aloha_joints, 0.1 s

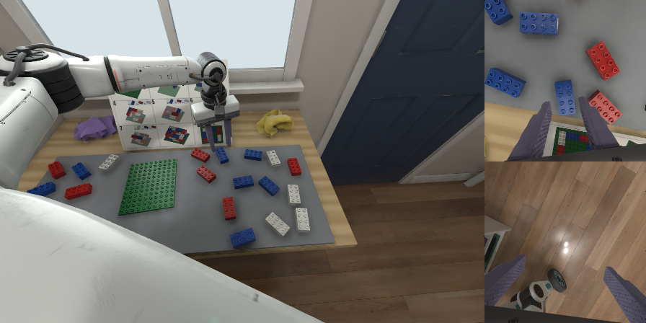R joints 89 108 -92 120 -92 86 -123, 271 -500 121, 0 0 -100, -71 -71 0, 128. L joints 86 43 -97 82 -91 80 -95, 530 267 71, 0 0 -100, -71 70 0, 46. Torso joints 353. Base. Head 22 51. Camera 140 29 537, 58 24 -78, 38 -93 0
[1.506, 0.755, -1.688, 1.433, -1.593, 1.404, -1.666, 0.36, 1.545, 1.883, -1.613, 2.093, -1.599, 1.506, -2.147, 1.00, 0.353, 0.000, 0.000, 0.000, 0.385, 0.891]

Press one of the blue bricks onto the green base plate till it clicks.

[1.469, 0.747, -1.713, 1.423, -1.612, 1.351, -1.662, 0.36, 1.546, 1.884, -1.610, 2.093, -1.597, 1.511, -2.147, 1.00, 0.352, 0.000, 0.000, 0.000, 0.383, 0.890]
